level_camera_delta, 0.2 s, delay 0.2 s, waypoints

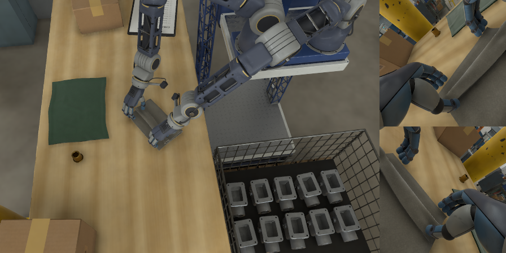R -177 1020 635, 6 99 -10, -65 -4 -76, 41, tips 13 13 105, 18 66 105, 3 66 105, -10 67 102. L -84 1021 525, -8 99 7, 87 3 49, 41, tips 13 -12 104, 17 -66 105, 3 -66 105, -10 -66 102. Camera 1049, 2 87 49, 100 -3 0

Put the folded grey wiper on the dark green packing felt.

R474482478500500500501t500499500i500501500m500500500r500500500 L474482478501500501501t500501500i500499500m500500500r499500501
